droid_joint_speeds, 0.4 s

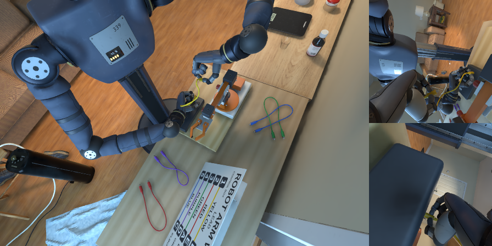R joints 29 19 -74 92 -72 51 17, 277 163 77, 15 93 -33, -99 17 2, 0, tips 17 35 106, 19 55 108, 6 45 63, -10 43 56, -22 42 51. L joints 96 63 -102 118 -38 76 39, 341 148 295, 8 -62 -78, 99 15 -1, 0, tips 19 -35 106, 19 -55 108, 6 -45 63, -10 -44 55, -22 -42 51. Torso joints 800. Base. Camera 671 -63 869, -39 12 -91, 61 78 -16

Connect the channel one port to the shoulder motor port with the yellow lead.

[-0.03, -0.03, 0.01, -0.10, 0.03, 0.03, -0.10, 1.00, 0.000, 0.000, 0.000, 0.000, 0.000, 0.000, 0.000, 0.000, 0.000, 0.000, 0.000, 0.000, 0.000, 0.000, 0.000, 0.00, 0.00, 0.00, -0.01, 0.00, 0.01, -0.01, 1.00, 0.000, 0.000, 0.000, 0.000, 0.000, 0.000, 0.000, 0.000, 0.000, 0.000, 0.000, 0.000, 0.000, 0.000, 0.000, -0.001, 0.000, 0.000, 0.000]
